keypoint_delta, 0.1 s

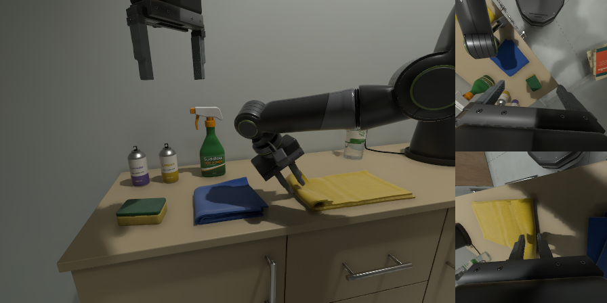R 159 251 519, 52 84 16, -83 54 -14, 26. L -87 -23 405, 0 100 0, -56 0 -83, 110. Camera 286, -1 29 96, 100 4 0

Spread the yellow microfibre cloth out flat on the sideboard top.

R501488490489503519489501514 L500500500500500499500500499
